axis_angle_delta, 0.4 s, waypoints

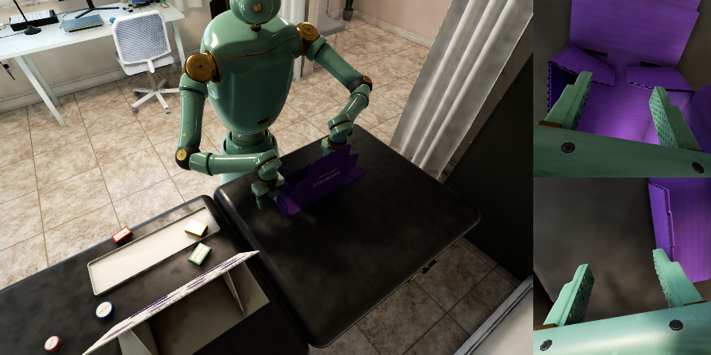R 521 -211 721, 0 0 -100, 1 100 0, 60. L 523 95 737, 0 0 -100, 100 -1 0, 58. Base. Camera 1068 -556 1578, -57 35 -74, 54 84 -2

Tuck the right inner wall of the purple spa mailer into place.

right position: 0.2 4.3 2.7; rotation: 1.00 -0.03 -0.05 5.5; gripper: 6.0
left position: -0.1 0.1 -0.8; rotation: 0.11 0.98 -0.19 0.5; gripper: 5.9
base: 0.0 0.0 0.0
